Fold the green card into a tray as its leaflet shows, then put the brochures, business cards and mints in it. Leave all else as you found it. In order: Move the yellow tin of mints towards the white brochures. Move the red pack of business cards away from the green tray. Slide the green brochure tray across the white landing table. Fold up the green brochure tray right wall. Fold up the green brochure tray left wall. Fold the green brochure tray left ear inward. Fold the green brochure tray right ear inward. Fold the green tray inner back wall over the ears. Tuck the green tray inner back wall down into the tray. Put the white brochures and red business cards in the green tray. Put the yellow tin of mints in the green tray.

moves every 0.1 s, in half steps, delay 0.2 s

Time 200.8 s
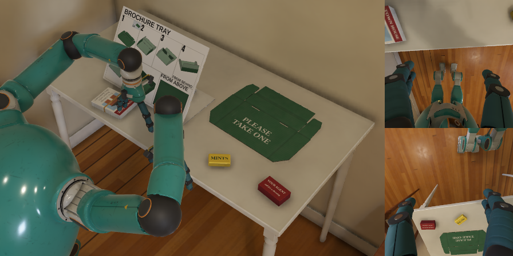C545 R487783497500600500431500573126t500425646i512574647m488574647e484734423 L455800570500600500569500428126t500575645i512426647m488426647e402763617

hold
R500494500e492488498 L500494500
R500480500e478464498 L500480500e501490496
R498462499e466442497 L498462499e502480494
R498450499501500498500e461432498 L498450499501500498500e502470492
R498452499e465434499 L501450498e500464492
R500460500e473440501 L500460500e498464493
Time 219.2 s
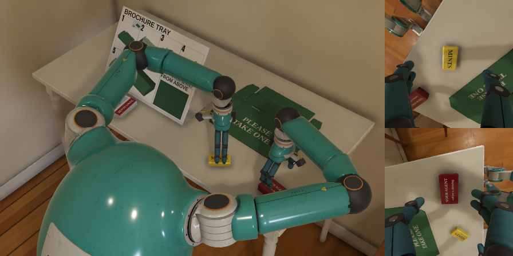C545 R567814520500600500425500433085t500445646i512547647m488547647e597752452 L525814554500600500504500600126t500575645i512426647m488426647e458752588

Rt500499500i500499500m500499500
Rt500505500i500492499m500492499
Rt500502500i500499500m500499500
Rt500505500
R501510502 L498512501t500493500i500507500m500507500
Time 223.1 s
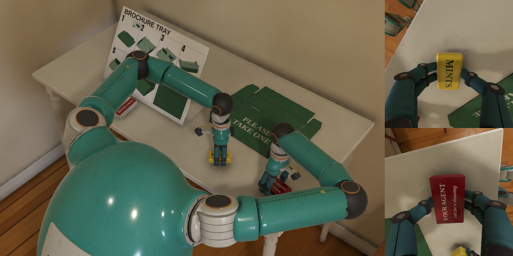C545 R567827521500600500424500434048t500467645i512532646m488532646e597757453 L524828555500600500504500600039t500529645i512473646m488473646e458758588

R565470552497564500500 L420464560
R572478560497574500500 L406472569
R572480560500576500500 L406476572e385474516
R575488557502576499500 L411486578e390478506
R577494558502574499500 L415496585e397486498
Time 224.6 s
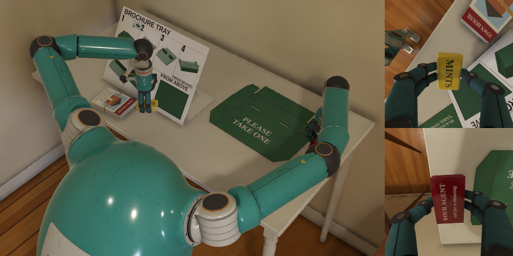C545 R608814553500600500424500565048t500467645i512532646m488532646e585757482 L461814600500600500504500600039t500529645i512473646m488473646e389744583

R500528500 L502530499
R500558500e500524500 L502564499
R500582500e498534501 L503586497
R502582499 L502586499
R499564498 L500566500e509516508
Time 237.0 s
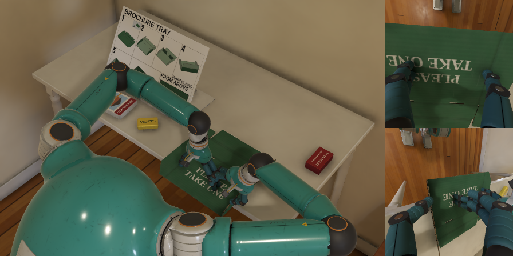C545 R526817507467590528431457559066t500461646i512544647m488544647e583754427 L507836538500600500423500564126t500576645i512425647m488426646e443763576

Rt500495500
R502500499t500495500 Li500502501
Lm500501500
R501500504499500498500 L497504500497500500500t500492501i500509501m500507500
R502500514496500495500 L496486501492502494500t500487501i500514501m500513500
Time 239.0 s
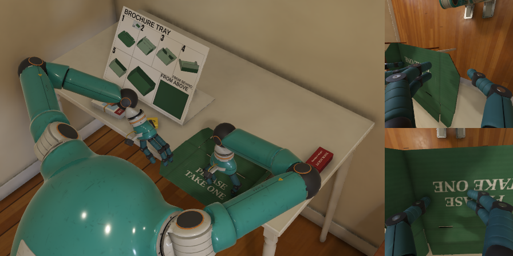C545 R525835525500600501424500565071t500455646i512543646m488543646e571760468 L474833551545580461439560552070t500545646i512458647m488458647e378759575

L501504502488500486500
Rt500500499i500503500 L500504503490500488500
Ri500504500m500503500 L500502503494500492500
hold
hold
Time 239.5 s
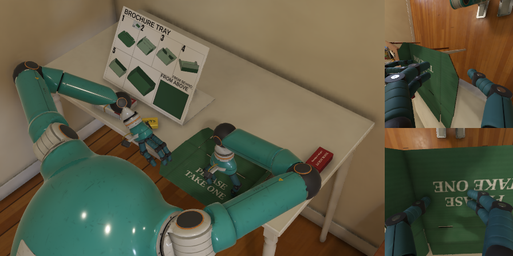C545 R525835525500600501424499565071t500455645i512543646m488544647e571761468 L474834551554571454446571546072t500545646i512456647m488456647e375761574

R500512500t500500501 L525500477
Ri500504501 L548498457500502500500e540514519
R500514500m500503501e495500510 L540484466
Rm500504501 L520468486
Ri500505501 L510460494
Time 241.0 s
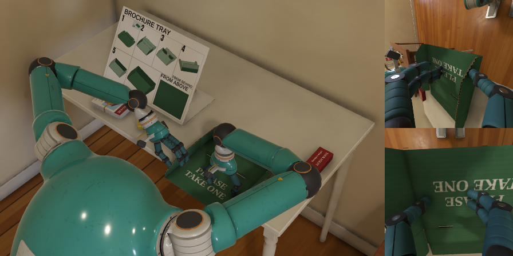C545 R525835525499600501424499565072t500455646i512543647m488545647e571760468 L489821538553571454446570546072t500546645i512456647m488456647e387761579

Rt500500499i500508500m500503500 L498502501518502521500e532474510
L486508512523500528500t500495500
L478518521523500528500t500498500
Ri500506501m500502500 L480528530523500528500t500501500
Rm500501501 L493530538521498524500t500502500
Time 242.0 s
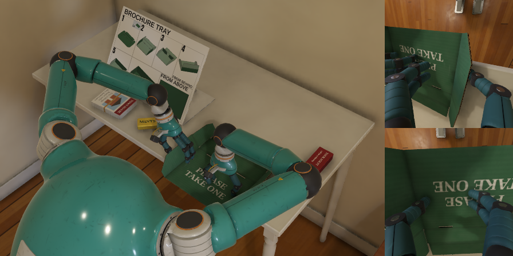C545 R525835525499600501424499565074t500454645i512545647m488546647e571760468 L493826555529593478424536554069t500543646i512456647m488456647e404758582

L557496577501480502500
Ri500504500 L557498577501482502500
Rt500501500i500503500 L559500576503482500500
Rt500505500i500497500m500497500 L566502572503482500500
Rt500509500i500494500m500494500 L576504559501482502500e575506489
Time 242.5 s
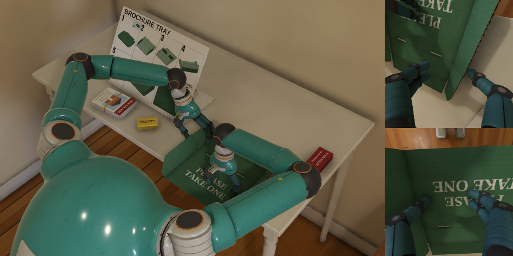C545 R525835525499600501424499565074t500454645i512546647m488545647e571760468 L509825576531594484416535541072t500545645i512456647m488456647e417760582

Rt500511500i500492500m500492500 L579506507501488502500
Rt500509500 L576504454
Rt500504500i500495500m500495500 L559500424
Rt500501500i500497500m500497500 L539492420
Rt500499500i500499500m500499500 L513494419e510486497
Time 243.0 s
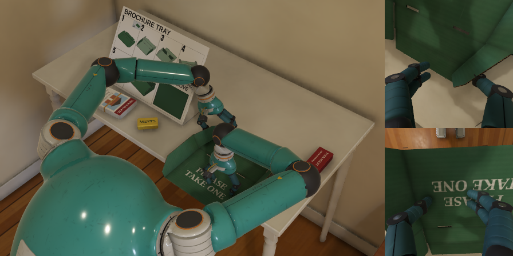C545 R525835526500600501424499565066t500459645i512542646m488542647e571759469 L528826574531594487412534534072t500546645i512456647m488456647e436761579

L488496421e494484502
Rt500498500i500501500m500501500 L467498433e475486508
L453502448e467490510
Rt500497500 L445504466e455492512
L450504482e461494509
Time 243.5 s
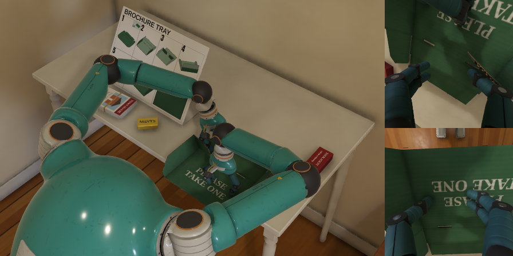C545 R525835526500600501424499565066t500459645i512542646m488542646e571760469 L524825555532594488412534534072t500545645i512456647m488456647e434758579

Ri500501501 L497500503t500500501
L546496524
L561484545
R502508496 L549470558501502502500
R502480496501502504500 L517444548504510507500t500500499
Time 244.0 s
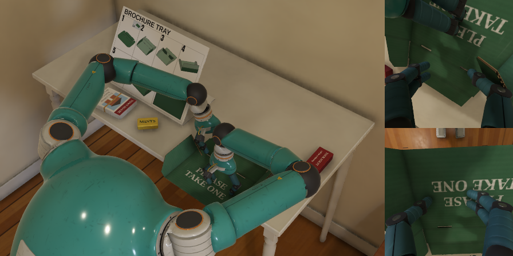C545 R525835526500600501424499565066t500459645i512542646m488543646e571760468 L526824558531594487412534534072t500545646i512456647m488456647e435758579

R502452496505502506500m500501500 L489430527506516513500
R500456497t500498500i500501500m500501500 L483450511506512510500
R499484498501500502500
hold
R501500502
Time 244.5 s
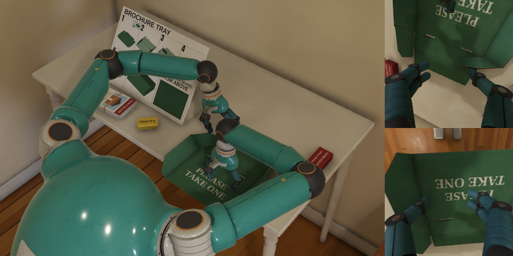C545 R525828525497600503425495565071t500455645i512544647m488544646e573757465 L526812565524596488413526542072t500545645i512456647m488456647e438752578

hold
hold
R515478493504502505500 L472508495504514507500t500508500i500492500m500492500e491490502
R529456488508506509500 L444514492508530512500t500516500i500483500m500483500
R537448485509508511500 L435516492509536514500t500523500i500477500m500477500
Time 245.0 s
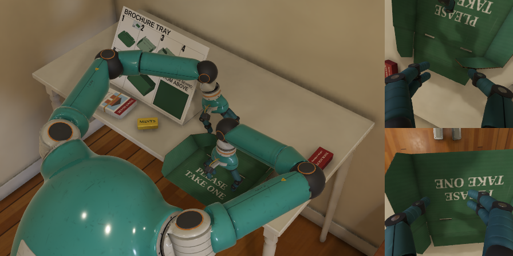C545 R526826525495600504425494566072t500455645i512544647m488544646e574756463 L524813564521597489414524546075t500547645i512455647m488455647e437752578

R540454485510508512500 L434516490510532515500t500522500i500482500m500482500
R566472494513514512500 L430514476515520521500t500516500i500488500m500488500
R592494503514520514500 L427516460519506526500t500507500i500492499m500492499
R597518522516522516500e515516443 L439528449522500526500t500502500i500495500e520484493
R589534543517522514500e508524469 L455540449522500526500
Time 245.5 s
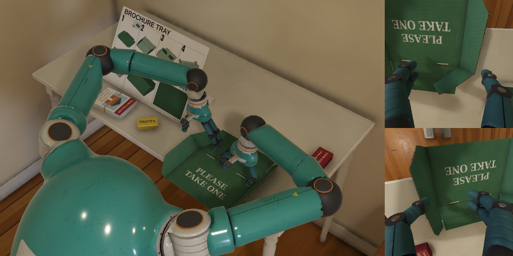C545 R542817523485597517435478573072t500455645i512544647m488544646e581753445 L504817559502600498425503566126t500575646i512429647m488429647e431749579

R579540559513524510500e499530508 L474554467518500521500i500499500m500499500
R569534570508522504500e493528535 L493560485513500515500
R556522576503518500500e487522553 L500556497506500510500
R541512567500512500500e484516558 L500544500
R521502543 L500522500
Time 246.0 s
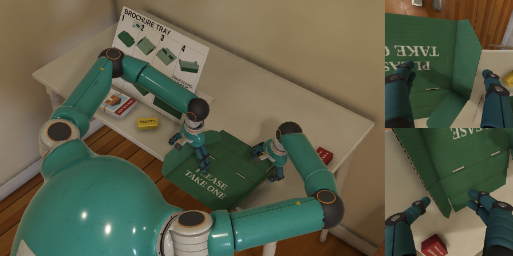C545 R562825539482594529453466581072t500455645i512544647m488544646e580760448 L498830552485598513426481564126t500575646i512426647m488426646e442752576

hold
L500510500501500502500
hold
hold
Lm500499500
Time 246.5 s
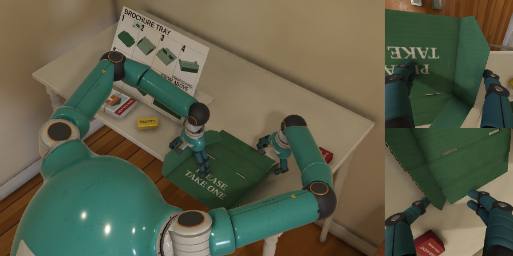C545 R565825544483594530454466582072t500455645i512544647m488544646e578761453 L498832552487598511426482565126t500575646i512426647m488427647e441753577

R501500502
R503500503
hold
Li500499500
hold
hold
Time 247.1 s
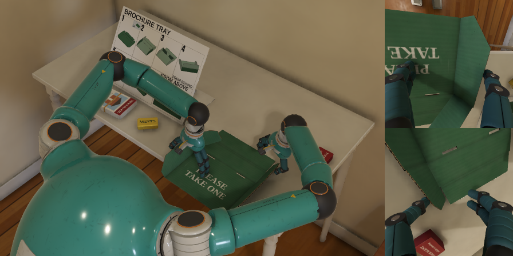C545 R565825545483594530454466582072t500455645i512544647m488544646e578761453 L498832552487599511426483565126t500575646i512426647m488427647e441753577

R469504529 L500510500
R437504556 L499512498m500498500
R421500549
R418494524
R421494496e495486512
R424496475t500500501 Lm500498499
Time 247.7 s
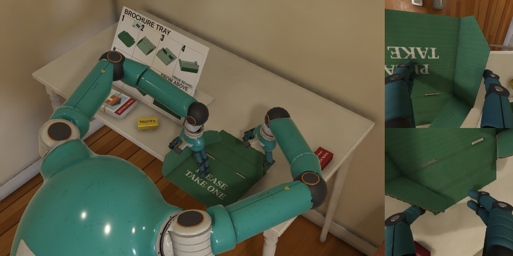C545 R550825553483594529454466582072t500454645i512544647m488544646e574762463 L498832552488599511425483565126t500575646i512426647m488426647e441753577

R440500457
R455502447
R474506441500500500500
R488506452
R501502502 Lm500498498
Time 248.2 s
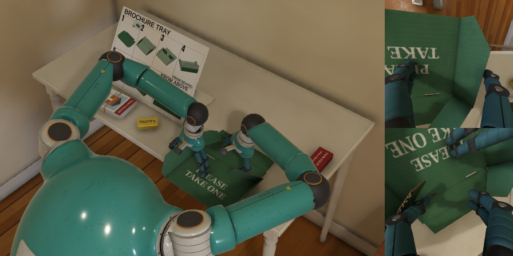C545 R535825542484594530454466582072t500454646i512544647m488544646e577760457 L498832552488599511425483564126t500575646i512426647m488426647e441753577

R515496552501500502500e484500537
R535494570507494505500t500501499 L500512500
R555494559512488508500t500500499 L499508498
R570496530519484513500 L497492497m500500501
R580496508525484518500 L491478489m500501501
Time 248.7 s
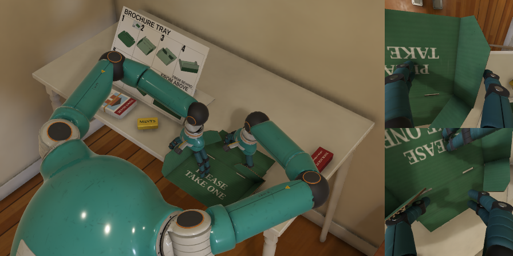C545 R541824551479592533452461578072t500455645i512544647m488544646e575762461 L498832552487599511425483565126t500575646i512425646m488425645e441753577

R593498492528484518500 L471476462i500501500
R598500486528482518500 L447488437
R587508482527480519500 L440504435
R567516480525482521500 L450514448
R538516486520484517500 L473522471
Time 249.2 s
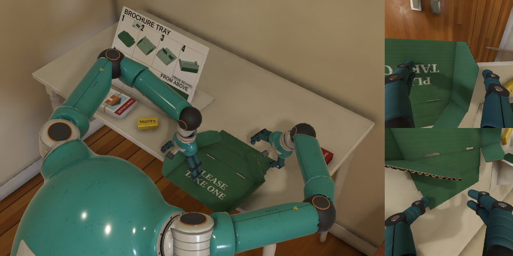C545 R564824550457576548450436558072t500454645i512544647m488544646e579773448 L488829541486598513426481564126t500575646i512426647m488425646e439752577

R513510494514486514500 L491524489
R500508497512488511500 L499518498
R500508497509490511500e495514507
R499504498505494506500 Le500494500
Lm500501501
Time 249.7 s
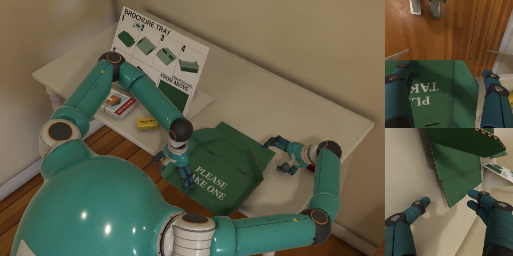C545 R569826548441562552453422542072t500454645i512544647m488544646e577781448 L485834537485598513426481564126t500575646i512426646m488425646e440755577

R500500500
R500504500500500500500
hold
R500500500
R492502506 Lm500502500
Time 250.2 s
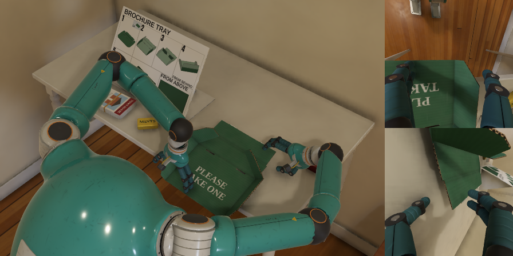C545 R569826548441562552454421540072t500454645i512544647m488544646e577781448 L485834537485598512426481564126t500575646i512426646m488425647e440754577

R473502520
R457502533
R453502534
R461502528 L501496502
R479500515 L504482505
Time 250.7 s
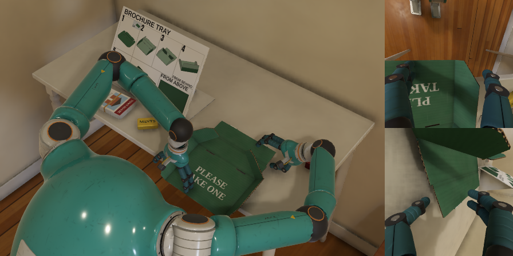C545 R561827554440562552453421540072t500454645i512544647m488544646e576782452 L485834537486598512426481564126t500575646i512426646m488426646e440754577

L514472517
L534476540m500499500
L549488558m500499500
L554502564
L547514552
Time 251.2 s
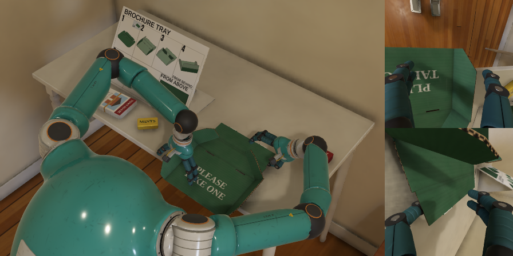C545 R558827555441562552453421540072t500454645i512544647m488544646e575782453 L491829545485598512426481564126t500575646i512426646m488426646e440751577

L526528528
R498494501499502498500 L508532506e509512498
R491478502497506497500 L500524500
R487460500496512495500t500502501
R482454491497518497500t500503501e522458464
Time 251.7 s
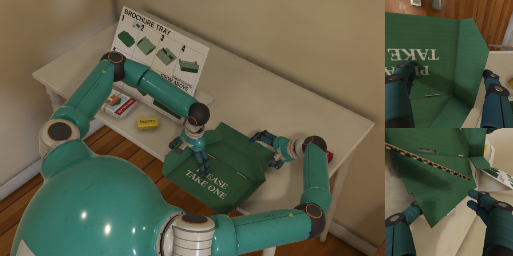C545 R558825555442563552453422542075t500452645i512544647m488544646e576781452 L498832552487599511426483565126t500575646i512426647m488426647e441754577

R477452482499524498500t500504501
R475456474498526501500t500505500
R474464472498526501500t500505500 Li500499500
R474476472498528501500
R477484472500528500500
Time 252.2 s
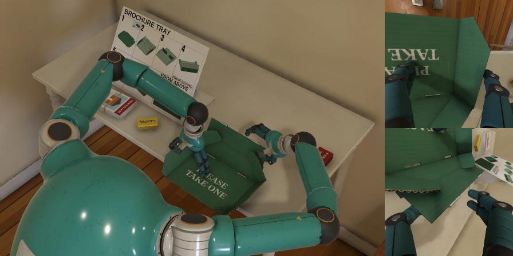C545 R552814551456564562462423552072t500454646i512544647m488544646e581770440 L498832552488599511426484565126t500575646i512427647m488426647e440754577

R479494476500526500500 Lm500499500
R482498481498520501500
hold
R499502498500504503500t500501500 Li500498500
hold
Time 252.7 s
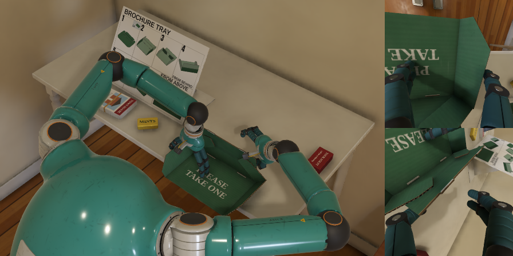C545 R548811545468564570473423558071t500456646i512544647m488544646e583763432 L498832552488599511426484565126t500575646i512426647m488426647e440754577

Rt500499500
Rt500499500
Lt500502498
Rt500499500 Lt500495501
Lt500481506
Rt500499500 Lt500479507
Rt500499500 Lt500482505
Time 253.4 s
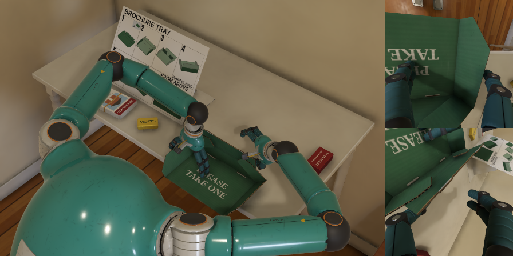C545 R548811545468564570474423558071t500455646i512544647m488544646e583763432 L498832552488599510426484565126t500570647i512426647m488426647e440754577

Lt500479504
Rt500499500 Lt500478503
Lt500480502
hold
hold
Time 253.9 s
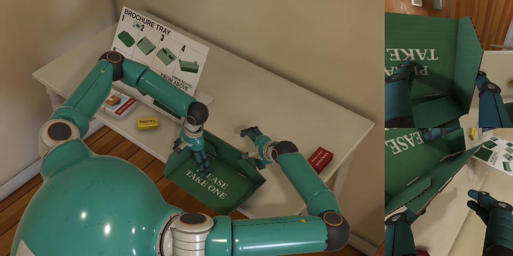C545 R548811545468564570474423558072t500455645i512544647m488544646e583763432 L497832552487599511426484565102t500545653i512425647m488425646e440754577

R506514498493492504500
R512524495487480506500
R515526496484476509500
R512524495485476510500 Lt500495500
R512522495485476510500 Lt500492499
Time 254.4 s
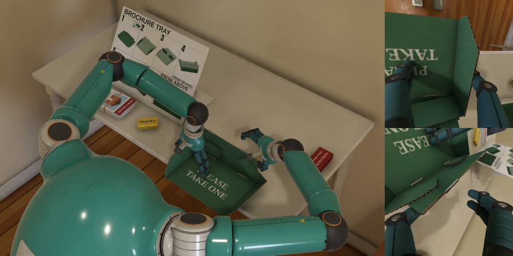C545 R549815544458568560469427561072t500455645i512544647m488544646e582766435 L498833552488599510426484565097t500538653i512424646m488424646e440754577

R515522493486478509500e495514531 Lt500491499
R528520477494480500500 Lt500492499
R540516458504484492500 Lm500501500
R544508450505492493500 Lt500491499m500502501
R539504454
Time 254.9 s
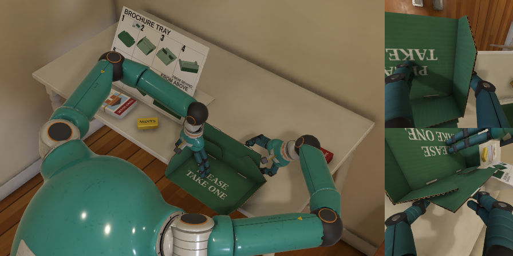C545 R555820539446570546459430559072t500455645i512544647m488544646e582770437 L498833552488599510426484565089t500530652i512424646m488424646e440754577

R521502469496506508500 Lt500492499
R503502482493514516500 Lt500493498i500504501m500505502
R497502487491518521500 Lt500492498i500505502
R498502488491520523500
R495502488489520525500e500500482 Lt500494499
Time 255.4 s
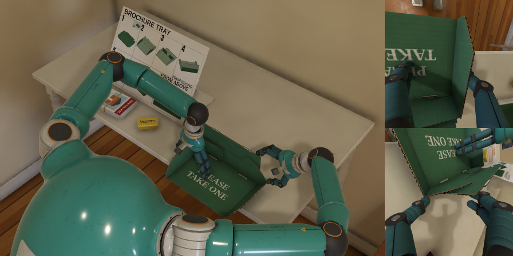C545 R560820531444567548470429564073t500454645i512545647m488544646e583771429 L498833552488599510426484566086t500524651i512421645m488421645e441754577

R488502492490518522500i500499500e501496489
R466500513
R449502530500500503500
R451500523508490494500
R463500503514482486500
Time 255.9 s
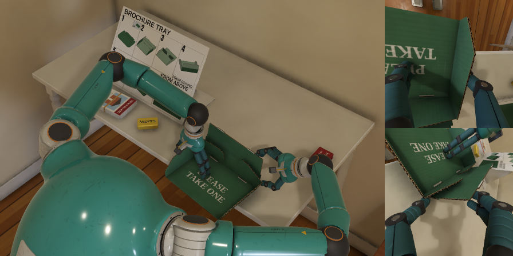C545 R555820532441563551486430570072t500454645i512544647m488544646e583771429 L498833551488599510427484566085t500523651i512421645m488421645e441754577

R465502490516478481500t500501501
R464504486514478480500
R461508485508480478500t500502501
R459512485500482479500
R461516491496486480500
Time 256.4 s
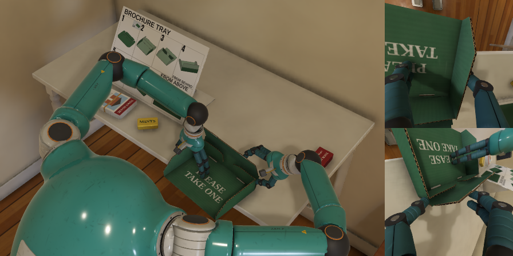C545 R549819529446569548461428558073t500453645i512544646m488544646e583769427 L497833552488599510426484566084t500525652i512423646m488423645e440754577

R466518497492488481500e501482526
R472516500490490482500t500504500
R472516500490488482500
R480514504490490479500t500507500
R480516504488490479500t500508500
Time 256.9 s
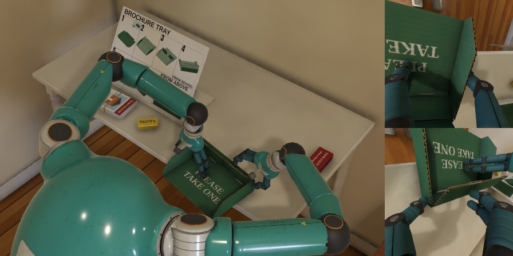C545 R544822527456581538442442557078t500450645i512546646m488544646e583764432 L497833552488599510426484566085t500525652i512423646m488423646e440754577

R481516505485490479500t500509500i500497500
R481518505483490477500t500510501
R478524505481490474500i500496501
R477526504480488473500t500511500i500497502
R483520504486490480500t500511500i500496502
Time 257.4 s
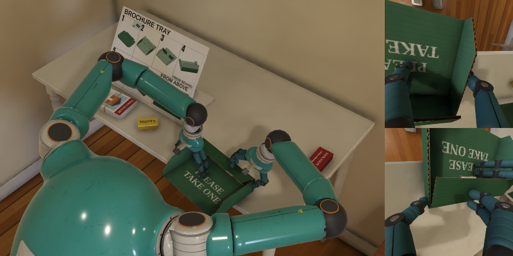C545 R542823527471592525429462559076t500451646i512546645m488544646e581760442 L497833551489599511426484566084t500525652i512423646m488424646e440754577

Rt500512500i500496502
Rt500513500
Rm500500502
Rt500514499
hold
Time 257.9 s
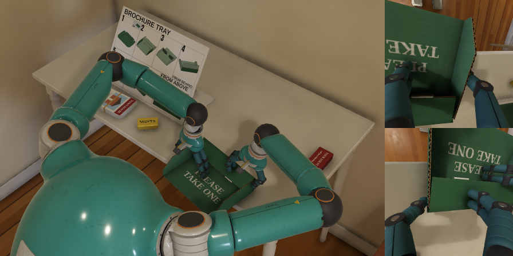C545 R541824527478596520425471559076t500451646i512544647m488545646e580759447 L497833551488599511426484566084t500525652i512423646m488424646e440754577

Rt500515499 L502508499t500495499i500502501m500502501
Rt500515499 L496484495505500506500t500498499i500501500m500501500
Rt500515499 L492454491502508506500t500501500i500500499m500501500
Rt500514499m500497501 L496424493500532503500t500501500i500499500m500499500
Rm500494501 L499418496496550501500t500501499
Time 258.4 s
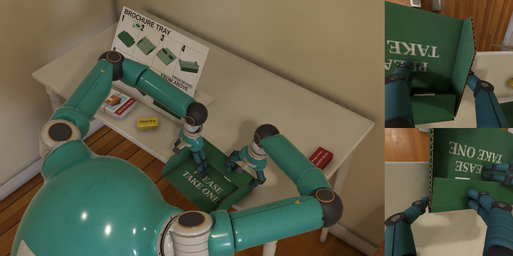C545 R541825528477595520424470558074t500456646i512545647m488548647e580759447 L496828551487598512428482568086t500528652i512425646m488425646e440752577

R496510501497500497500t500510499i500496499 L500446497496538501500t500502498m500499500
R497508503m500490500 L500482500t500502495i500502500m500501500
Rt500507499m500489500 Lt500505495i500503500m500502500
Rm500487500 Lt500509496i500502500
Rt500506499i500496500m500486500 Lt500514497m500501500
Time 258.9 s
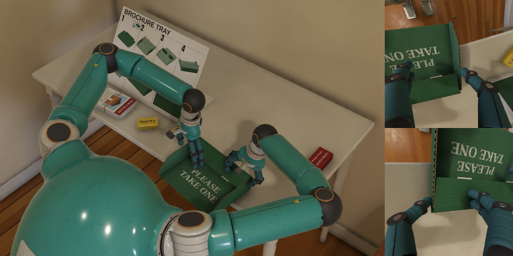C545 R540825528478595520424470558072t500459646i512545647m488551647e580759447 L496817551489599512447484584088t500531648i512425646m488425646e437746577

Rt500505499m500485500 Lt500513498i500502500m500502500
Rm500484500 Lt500508499i500504500m500504500
Rt500505500m500484500 Li500506500m500506500
Rt500504500m500483500 Li500506500m500506500
Rm500483499 Li500506500m500506500
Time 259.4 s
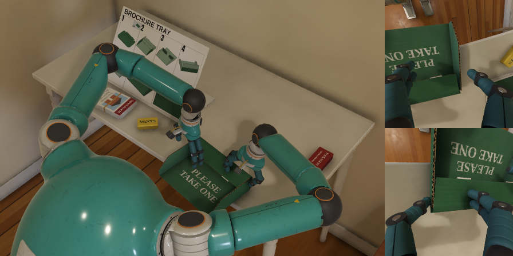C545 R540825528478595520424470558071t500457645i512543647m488548647e580759447 L496817550489599513447484583097t500546645i512431647m488431646e437746577

Rt500504500m500483499 Li500506500m500506500
Rt500503500i500499500m500482499 L500500500i500506500m500506500
Li500506500m500506500
Ri500501500 Lt500499500i500507500m500507500
Rt500503500m500484500 Lt500500501i500507500m500507500
Ri500502500m500484500 Lt500501500i500507500m500507500
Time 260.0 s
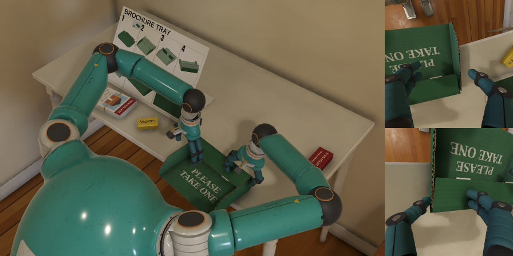C545 R540824528477595520424470558070t500456646i512542647m488545646e580759447 L496817550489599512447484583088t500546645i512441647m488441647e437746577

Rt500503500 Lt500501500i500507500m500507500
Rt500502500 Li500507500m500507500
Rm500486500 Li500506500m500506500
Rt500502499
Rm500487500
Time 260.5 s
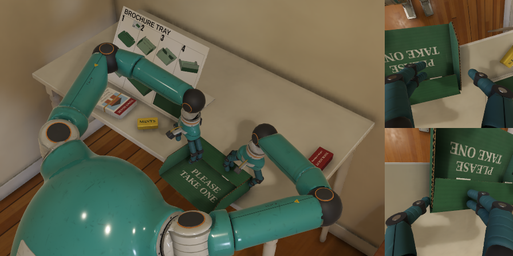C545 R540824528477595520424470557071t500455646i512544647m488543646e580759447 L496817550489599513447484583078t500547645i512451646m488451646e437746577

Rm500488500
Li500501500m500501500
hold
Rm500489500
Rt500502500
